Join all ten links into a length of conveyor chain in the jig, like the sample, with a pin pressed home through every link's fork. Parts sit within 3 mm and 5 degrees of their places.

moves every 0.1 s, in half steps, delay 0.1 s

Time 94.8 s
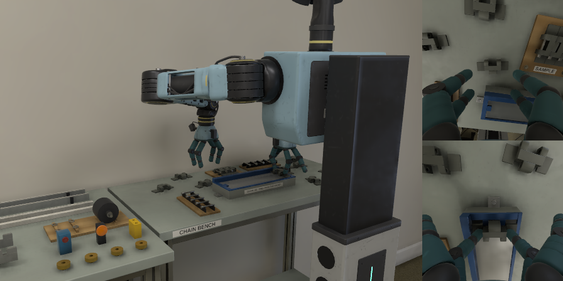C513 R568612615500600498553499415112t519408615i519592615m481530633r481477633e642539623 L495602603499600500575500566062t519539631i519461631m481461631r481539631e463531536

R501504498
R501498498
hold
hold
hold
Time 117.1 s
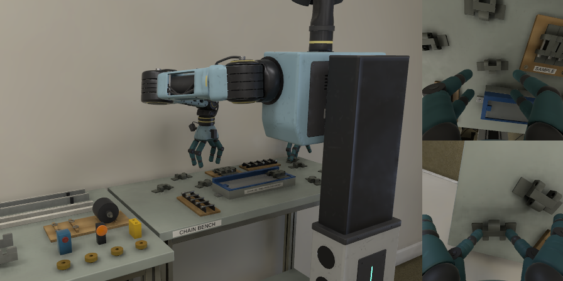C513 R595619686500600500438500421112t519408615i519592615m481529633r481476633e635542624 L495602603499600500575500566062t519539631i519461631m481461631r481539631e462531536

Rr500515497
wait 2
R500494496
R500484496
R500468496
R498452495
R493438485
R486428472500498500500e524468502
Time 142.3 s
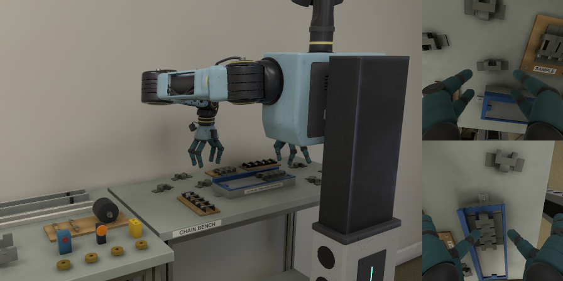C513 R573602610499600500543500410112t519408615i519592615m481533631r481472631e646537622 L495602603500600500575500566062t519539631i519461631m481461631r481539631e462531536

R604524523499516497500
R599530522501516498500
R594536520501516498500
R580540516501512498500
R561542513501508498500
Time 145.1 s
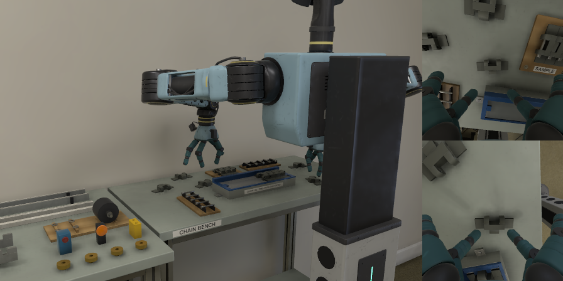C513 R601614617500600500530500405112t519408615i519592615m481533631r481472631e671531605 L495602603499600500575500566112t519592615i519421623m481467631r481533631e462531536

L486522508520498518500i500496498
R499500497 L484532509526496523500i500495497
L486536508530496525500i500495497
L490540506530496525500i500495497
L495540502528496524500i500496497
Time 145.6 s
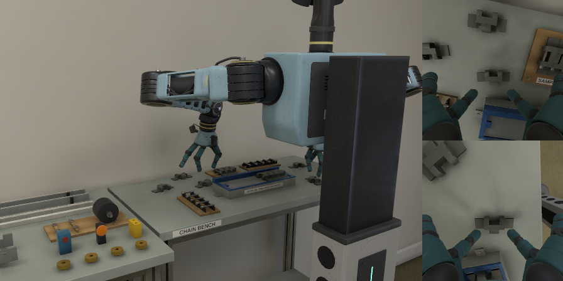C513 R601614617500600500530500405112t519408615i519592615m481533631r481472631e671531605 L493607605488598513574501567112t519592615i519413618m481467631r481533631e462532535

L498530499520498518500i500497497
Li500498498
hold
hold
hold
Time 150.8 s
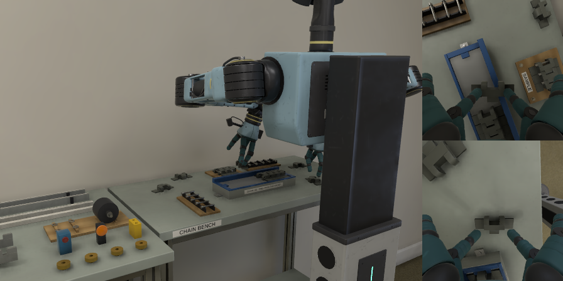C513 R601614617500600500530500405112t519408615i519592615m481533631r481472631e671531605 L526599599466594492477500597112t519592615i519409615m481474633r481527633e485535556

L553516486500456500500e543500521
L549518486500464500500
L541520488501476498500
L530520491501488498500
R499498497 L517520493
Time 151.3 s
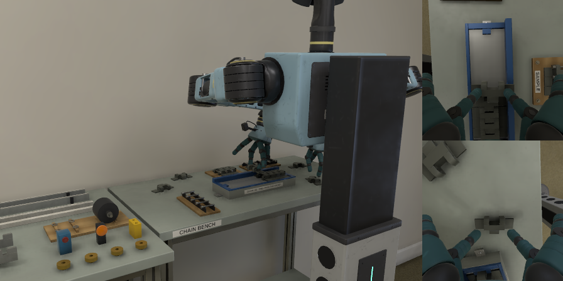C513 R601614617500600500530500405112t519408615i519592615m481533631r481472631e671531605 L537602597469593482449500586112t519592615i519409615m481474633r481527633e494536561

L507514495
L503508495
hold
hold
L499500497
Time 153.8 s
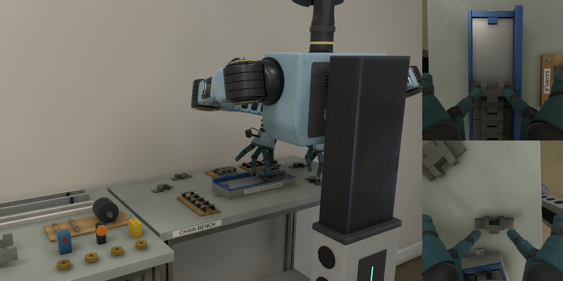C513 R601614617500600500530500405112t519408615i519592615m481533631r481472631e671531605 L539607596470593482447500585112t519592615i519409615m481474633r481527633e496539561

L499506497
L499504497
L499504497
L499504497
L499504497
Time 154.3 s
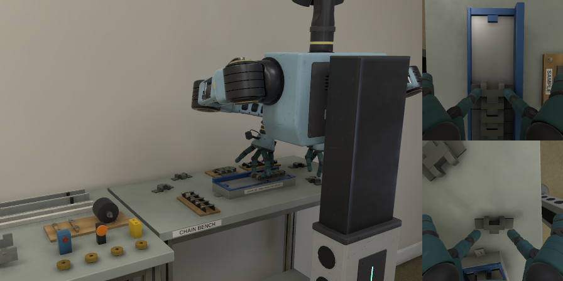C513 R601614617500600500530500405112t519408615i519592615m481533631r481472631e671531605 L539609596470594482447500585112t519592615i519409615m481474633r481527633e497539561

L499504497
hold
L499502497
L499502497
L499502497
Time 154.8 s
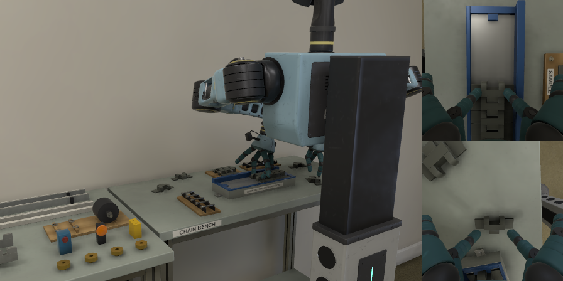C513 R601614617500600500530500405112t519408615i519592615m481533631r481472631e671531605 L539610596470594482447500585112t519592615i519409615m481474633r481527633e497540561

L499502497
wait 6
Lm500495500r500503500
Lm500492500r500504500
Lm500490500r500505500
Lm500494500r500503500
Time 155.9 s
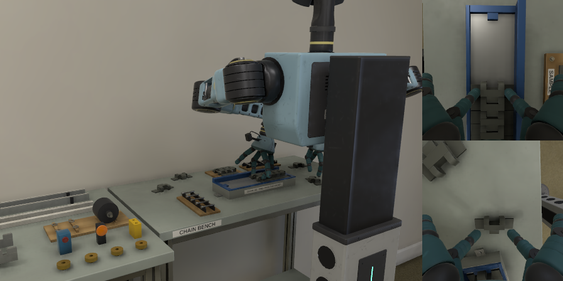C513 R601614617500600500530500405112t519408615i519592615m481533631r481472631e671531605 L539610596470594482447500585112t519592615i519409615m481469633r481529633e497540561

Lm500500499r500500499
Lm500504498r500499498
hold
hold
Lm500501499
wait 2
L499492497
L499486497
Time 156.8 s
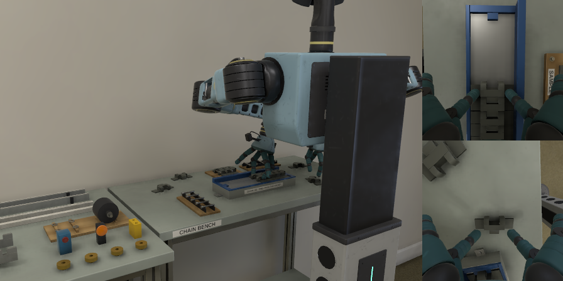C513 R601614617500600500530500405112t519408615i519592615m481533631r481472631e671531605 L539610596470594482447500585112t519592615i519409615m481470631r481530632e497540561

L499482497
L499484497
L499480497
L496474498
L488466500500498500500
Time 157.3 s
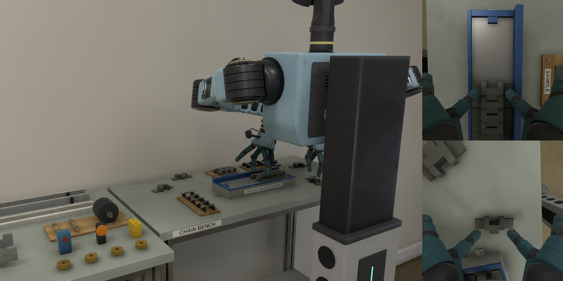C513 R601614617500600500530500405112t519408615i519592615m481533631r481472631e671531605 L539607596470594482447499585112t519592615i519409615m481470631r481530632e496539561

L479464505501494498500
L466468509502482496500
L457476513504470493500
L448484515507460492500
L446490516509458491500
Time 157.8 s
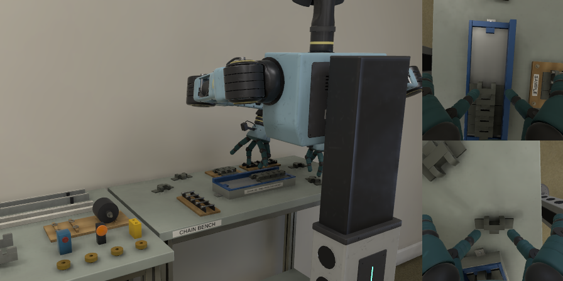C513 R601614617500600500530500405112t519408615i519592615m481533631r481472631e671531605 L535601598473594480440500580112t519592615i519409615m481470631r481530632e491535559

L446494516509456491500
L446496516509456491500
L446498516511456492500
L446500516511458492500
L446502516513458493500
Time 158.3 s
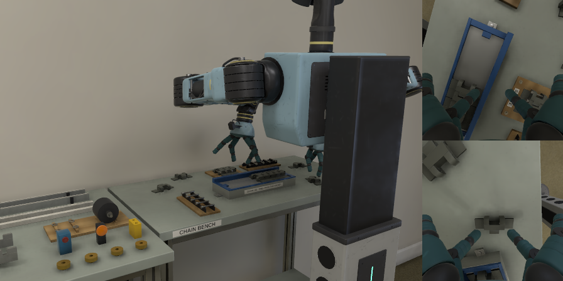C513 R601614617500600500530500405112t519408615i519592615m481533631r481472631e671531605 L523599602486597480418500557112t519592615i519409615m481470631r481530632e482536554

L446504516512458495500
L447506517512456495500
L448506515512456495500
L448506515514456496500
L448506512513458498500
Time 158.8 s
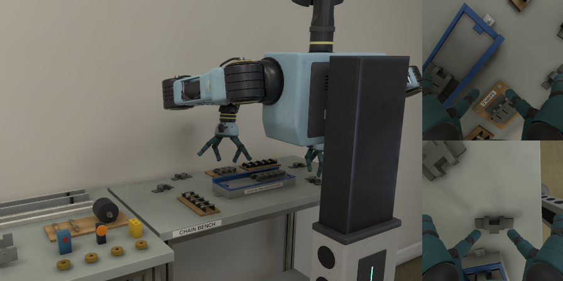C513 R601614617500600500530500405112t519408615i519592615m481533631r481472631e671531605 L512600606496599486404500527112t519592615i519409615m481470631r481530632e475537548

L449506513514458499500
L448506515513458500500
L448508515513456500500
L448510515513456500500
L448510512513456500500
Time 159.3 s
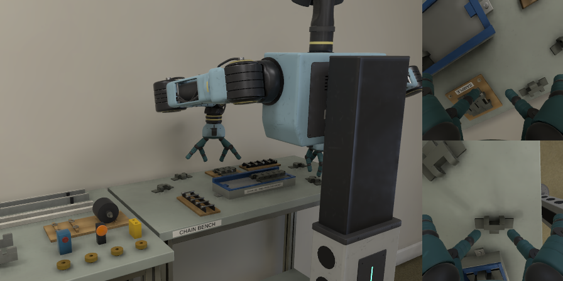C513 R601614617500600500530500405112t519408615i519592615m481533631r481472631e671531605 L501602610500600495400500496112t519592615i519409615m481470631r481530632e470538543

L449510513514458503500
L450512512514458503500
L449514513513458505500
L451514514513458505500
L451514514512458507500
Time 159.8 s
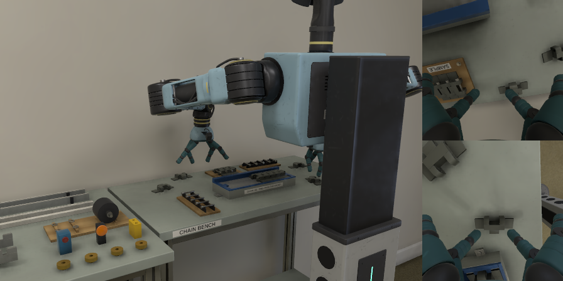C513 R601614617500600500530500405112t519408615i519592615m481533631r481472631e671531605 L491604613499600503406500467112t519592615i519409615m481470631r481530632e467539539

L453516515509466505500
L453520515507478504500
L456522514
L458524511
L466526509
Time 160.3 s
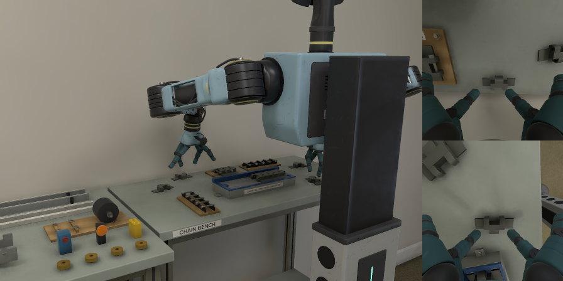C513 R601614617500600500530500405112t519408615i519592615m481533631r481472631e671531605 L481608617495599509417501445112t519592615i519409615m481470631r481530632e467541538

L477526505
L486522504
L493514501
hold
L499502497
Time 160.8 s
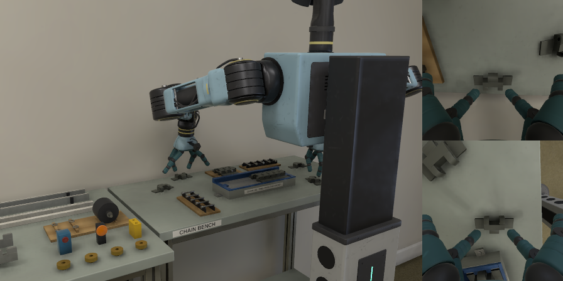C513 R601614617500600500530500405112t519408615i519592615m481533631r481472631e671531605 L475614620494599510417501444112t519592615i519409615m481470631r481530632e468543540

hold
hold
R499502497
R499506497
R500512496500502500500
R500518496
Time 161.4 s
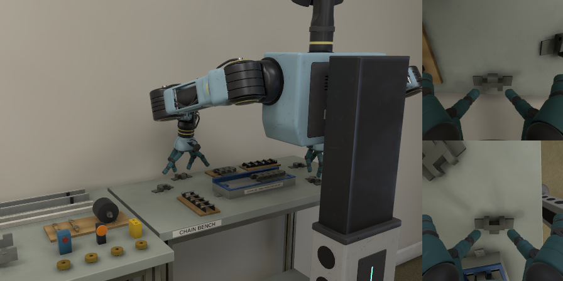C513 R601615617500600500530500405112t519408615i519592615m481533631r481472631e671531605 L475615620494599510417501444112t519592615i519409615m481470631r481530632e468543540

R500522496
R499522497
R499516497
R499512497
hold
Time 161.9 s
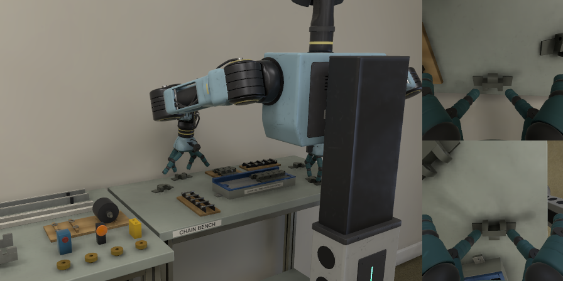C513 R601619617500600500529500404112t519408615i519592615m481533631r481472631e670532606 L475615620494599510417501444112t519592615i519409615m481470631r481530632e468543540

hold
hold
Rm500493500r500508500
Rm500487500r500511500
hold
Rm500485499r500512500
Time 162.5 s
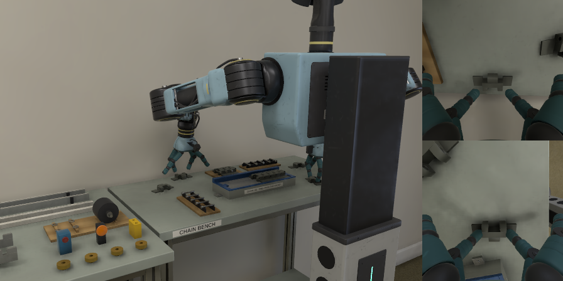C513 R601620617500600500529500404112t519408615i519592615m481529632r481475632e669533606 L475614620494599510417501444112t519592615i519409615m481470631r481530632e468543540

R501500498m500484498r500513499
Rr500514498
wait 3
R501498498500504500500
R500494500500508500500
R499488502500514500500
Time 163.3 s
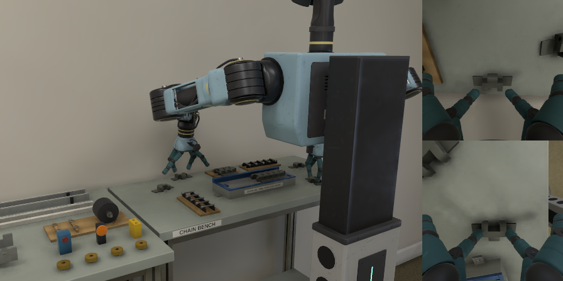C513 R601620617500600500529500404112t519408615i519592615m481529633r481476633e670532606 L475615620494599510417501444112t519592615i519409615m481470631r481530632e468543540

R497478501500522500500
R495470502500532500500
R490464501500540500500
R483460502500544500500
R478460502500546500500
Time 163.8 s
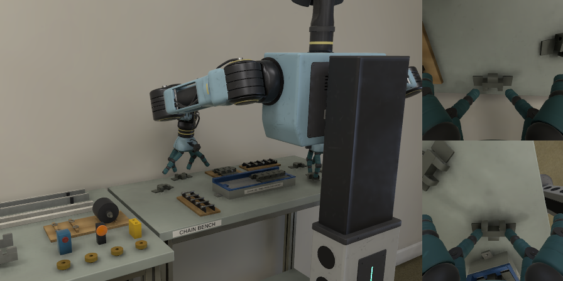C513 R600615617500600500511500401112t519408615i519592615m481528633r481475634e670531606 L475614620494599510417501444112t519592615i519409615m481470631r481530632e468543540

R473462499500546500500
R470466497498546499500
R464470494500546500500e473502524
R462474491500546500500
R458478489500546500500
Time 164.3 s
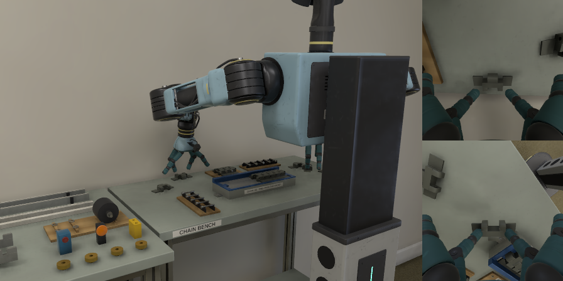C513 R595608618500600500480499402112t519408615i519592615m481528633r481475634e668531608 L475614620494599510417500444112t519592615i519409615m481470631r481530632e468543540

R459482487500546500500
R459484487500548500500
R460486485500548500500
R459488484500546500500
R458488481500546500500
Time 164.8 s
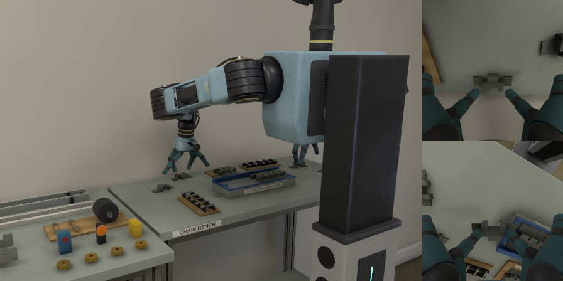C513 R586604615500600500444500417112t519408615i519592615m481528633r481475634e661534614 L475615620494599510417500444112t519592615i519409615m481470631r481530632e469542540

R458490481499546502500e459510525
R458490481499546502500
R458492481499546502500
R459492480500546500500
R459492480500548500500
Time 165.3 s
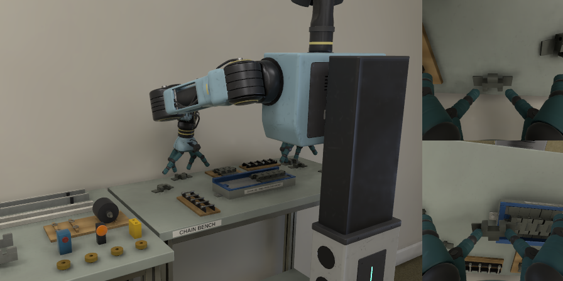C513 R578602612500600500421499439112t519408615i519592615m481528633r481475634e652536619 L475615620494599510417501444112t519592615i519409615m481470631r481530632e468543540

R459494480502548501500
R459494480502546501500
R459496480500546500500
R457496479499546502500
R457498479499546502500
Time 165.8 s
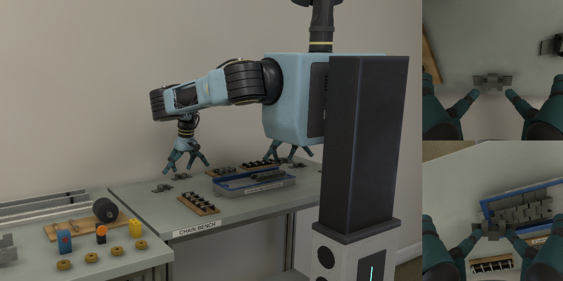C513 R568601609500600500405500470112t519408615i519592615m481528633r481475634e642540623 L475615620494599510417501444112t519592615i519409615m481470631r481530632e468543540

R458498477501546503500
R460498478500546500500
R460498478500548500500
R460498478500548500500
R460500478502546501500
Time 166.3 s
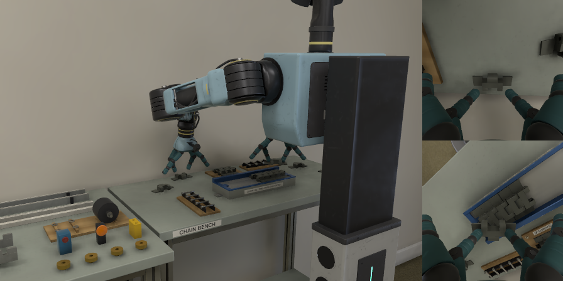C513 R559600604500600500400500504112t519408615i519592615m481528633r481475634e632544624 L475615620494599510417501444112t519592615i519409615m481470631r481530632e468543540

R461500479502546501500
R460500478499546502500e453510499
R460500478499546502500
R461502476499546502500
R461504476502546501500
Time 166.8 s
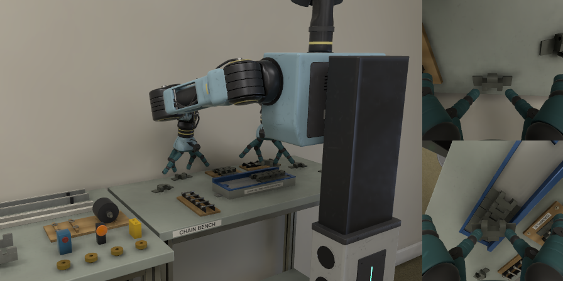C513 R550600600500600500408500539112t519408615i519592615m481528633r481475634e622547624 L475614620494599510417501444112t519592615i519409615m481470631r481530632e468543540

R461504476502548501500
R460504478502546501500
R461506476500546500500
R462508477499546502500
R463512480499542502500
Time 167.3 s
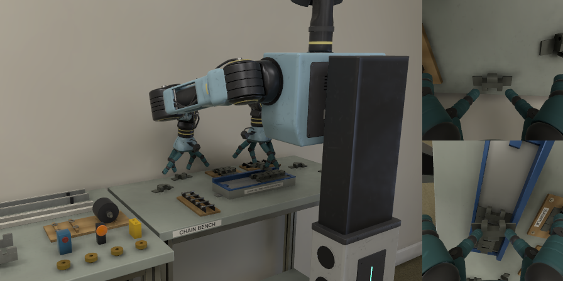C513 R541601596500600500427500568112t519408615i519592615m481528633r481475634e612550623 L475615619494599510417501444112t519592615i519409615m481470631r481530632e468543540

R467516482501536503500
R475520484502522501500
R483520489
R492516493
R497512496
